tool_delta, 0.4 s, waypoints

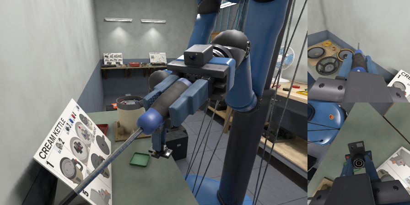R 22 339 491, 0 100 0, -47 0 -88, 31. L 15 81 199, -63 31 -71, -75 0 67, 33. Base. Camera 507, 0 35 94, 100 -1 0

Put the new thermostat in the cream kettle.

R499500465500500500469 L533500489499500501467 B499499500
